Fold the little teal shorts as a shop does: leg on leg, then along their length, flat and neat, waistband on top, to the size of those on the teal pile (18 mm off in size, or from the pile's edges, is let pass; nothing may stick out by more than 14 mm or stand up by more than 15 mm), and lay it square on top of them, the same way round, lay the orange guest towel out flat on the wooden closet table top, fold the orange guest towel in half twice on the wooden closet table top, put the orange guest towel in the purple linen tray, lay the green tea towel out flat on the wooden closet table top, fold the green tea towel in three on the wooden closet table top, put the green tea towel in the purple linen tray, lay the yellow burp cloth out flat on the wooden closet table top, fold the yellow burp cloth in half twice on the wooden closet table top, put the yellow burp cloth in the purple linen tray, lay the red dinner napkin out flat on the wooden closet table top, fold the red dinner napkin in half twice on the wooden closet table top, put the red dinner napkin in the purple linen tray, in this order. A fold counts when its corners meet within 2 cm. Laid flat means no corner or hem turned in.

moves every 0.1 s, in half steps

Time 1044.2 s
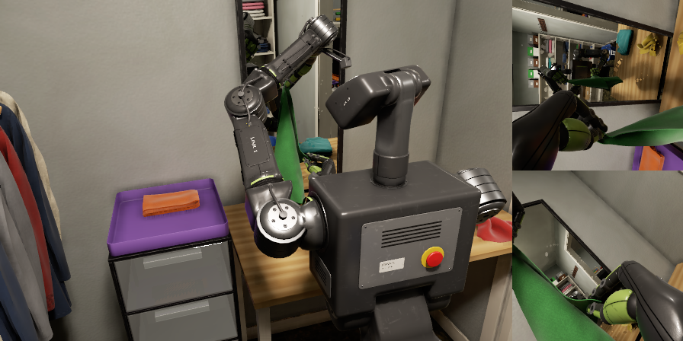C523 R537617536450489586582462543000t515538626i522553626m505552627r487547621l472549610e607669482 L522560547440578519474503404000t512453624i521448626m501450627r488453622l472451610e491559476

R537480503496492468500 L478508494510504483500
R535478504495492469500 L478508494510504483500
R534476505495492469500 L475508493510504483500
R529472506496492468500 L477508492510504483500
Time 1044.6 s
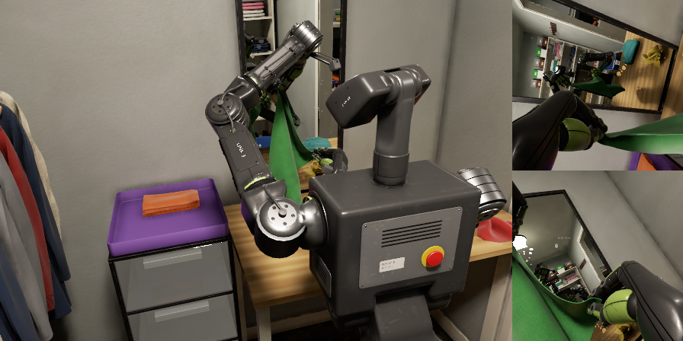C523 R544614537444505583568446549000t515538626i522553626m505552627r487547621l472549610e619665486 L518563546451583527472514405000t512453624i521448626m501450627r488453622l472451610e479563475

R526474506496492468500 L478510494509504486500
R524474505496492471500e546464533 L478512494509506486500
R520472507495490469500 L478512494510506483500
R517470510496492468500 L475512493510504483500
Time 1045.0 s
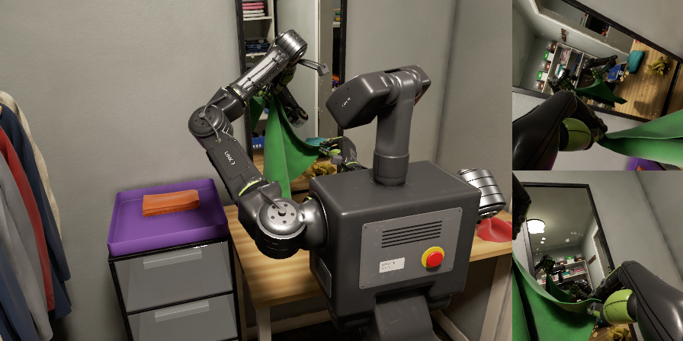C523 R549609539442521578550433555000t515538626i522553626m505552627r487547621l472549610e629658492 L513566546462586535470524408000t512453624i521448626m501450627r488453622l472451610e469570473

R514472509496492468500 L475510493510504483500
R514472509495492469500 L475512493510506483500
R514470509495492469500 L475514493511506482500
R511470512496492468500 L477514492511504482500
